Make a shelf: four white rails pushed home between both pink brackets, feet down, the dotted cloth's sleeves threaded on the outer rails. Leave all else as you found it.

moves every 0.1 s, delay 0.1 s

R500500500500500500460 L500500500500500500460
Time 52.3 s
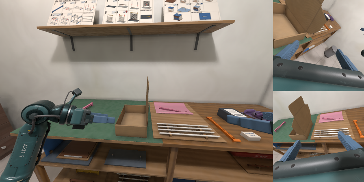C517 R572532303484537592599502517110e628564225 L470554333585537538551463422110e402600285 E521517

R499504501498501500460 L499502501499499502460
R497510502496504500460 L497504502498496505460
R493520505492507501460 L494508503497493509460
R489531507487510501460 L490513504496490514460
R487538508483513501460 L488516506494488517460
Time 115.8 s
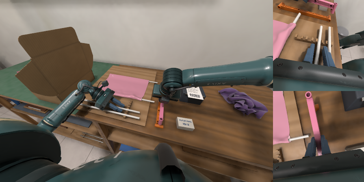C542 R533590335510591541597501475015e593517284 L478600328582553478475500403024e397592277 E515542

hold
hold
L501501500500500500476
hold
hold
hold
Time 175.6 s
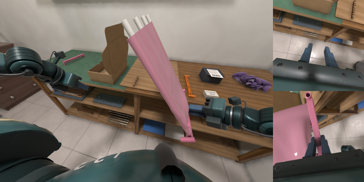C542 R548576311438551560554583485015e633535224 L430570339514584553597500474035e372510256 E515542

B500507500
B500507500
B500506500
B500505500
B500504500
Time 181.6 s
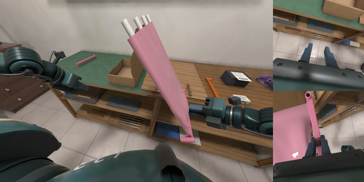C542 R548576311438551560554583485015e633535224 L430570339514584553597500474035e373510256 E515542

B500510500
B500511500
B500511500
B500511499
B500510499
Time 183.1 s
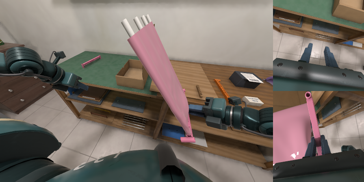C542 R548575311438551560554583485015e633535224 L430570339514584553597500474035e372510256 E515542

B500505500
B500504500
B500503500
B500502500
hold
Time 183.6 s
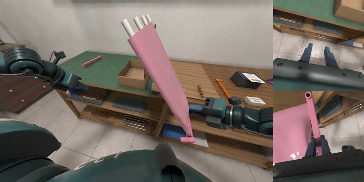C542 R548576311438551560554583485015e633535224 L430570339514584553597500474035e372510256 E515542

hold
B500501500
B500502500
B500503500
B500503500
B500504500
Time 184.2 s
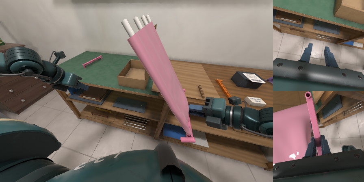C542 R548576311438551560554583485015e633535224 L430570339514584553597500474035e372510256 E515542

B500505500
B500506500
B500507500
B500507500
B500508500
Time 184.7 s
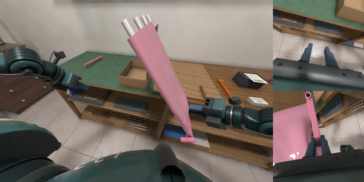C542 R548576311438551560554583485015e632535224 L430570339514584553597500474035e371510256 E515542

B500508500
B500509500
B500509500
B500510500
B500510500
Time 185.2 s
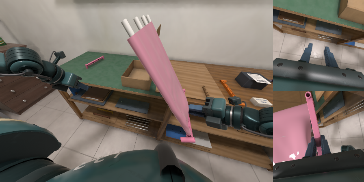C542 R548576311438551560554583485015e633535224 L430570339514584553597500474035e372510256 E515542

B500511500
B500511499
B500511499
B500510500
B500510500
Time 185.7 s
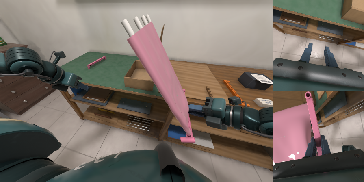C542 R548576311438551560554583485015e633535224 L430570339514584553597500474035e372510256 E515542

B500510500
B500511500
B500510500
B500510500
B500509500
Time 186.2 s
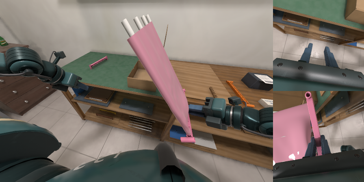C542 R548575311438551559554583485015e633535224 L430570339514584553597500474035e372510256 E515542

B500509500
B500508500
B500508500
B500507500
B500506500
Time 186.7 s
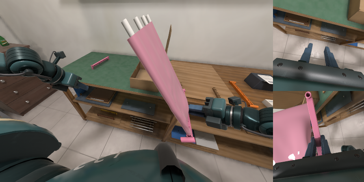C542 R548576311438551560554583485015e633535224 L430570339514584553597500474035e372510256 E515542

B500505500
B500505500
B500504500
B500503500
hold
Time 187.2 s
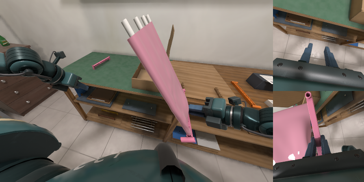C542 R548576311438551559554583485015e632535224 L430570339514584553597500474035e372510256 E515542

B500501500
hold
hold
B500502500
B500503500
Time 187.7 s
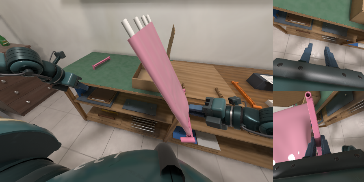C542 R548576311438551560554583485015e633535224 L430570339514584553597500474035e372510256 E515542

B500504500
B500504500
B500505500
B500506500
B500506500
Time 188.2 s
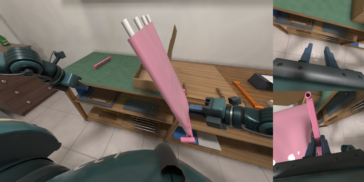C542 R548576311438551560554583485015e633535224 L430570339514584553597500474035e372510256 E515542

B500507500
B500508500
B500509500
B500509500
B500509500
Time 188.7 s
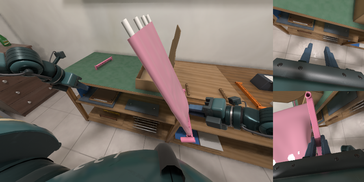C542 R548576311438551560554583485015e633535224 L430570339514584553597500474035e372510256 E515542

B500510500
B500510499
B500510499
B500510500
B500511500
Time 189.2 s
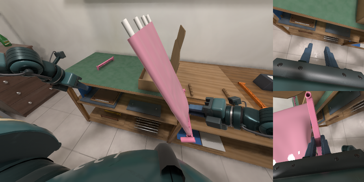C542 R548576311438551560554583485015e633535224 L430570339514584553597500474035e372510256 E515542

B500511500
B500511500
B500510500
B500510500
B500510500
